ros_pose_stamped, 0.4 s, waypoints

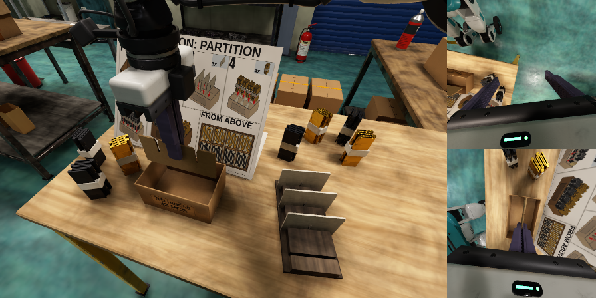R 422 68 143, 0 0 -100, 93 -37 0, 2. L 376 461 256, 0 0 -100, 0 100 0, 128. Base. Head -3 45. Camera 151 -4 415, 71 -4 -71, -5 -100 0
right_pose: {position: {x: 0.4218, y: 0.0683, z: 0.1434}, orientation: {x: 0.827, y: 0.563, z: 0.000, w: 0.001}}
right_gripper: {position: 0.0022}
left_pose: {position: {x: 0.3764, y: 0.4615, z: 0.2558}, orientation: {x: 0.000, y: 1.000, z: 0.000, w: 0.000}}
left_gripper: {position: 0.1280}
base: {forward: 0.0000, left: 0.0000, turn_left: 0.000}
head: {pan: -0.053, tilt: 0.786}

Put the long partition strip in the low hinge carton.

right_pose: {position: {x: 0.4220, y: 0.0695, z: 0.1312}, orientation: {x: 0.824, y: 0.566, z: 0.000, w: 0.001}}
right_gripper: {position: 0.0001}
left_pose: {position: {x: 0.3764, y: 0.4614, z: 0.2558}, orientation: {x: 0.000, y: 1.000, z: 0.000, w: 0.000}}
head: {pan: -0.050, tilt: 0.786}
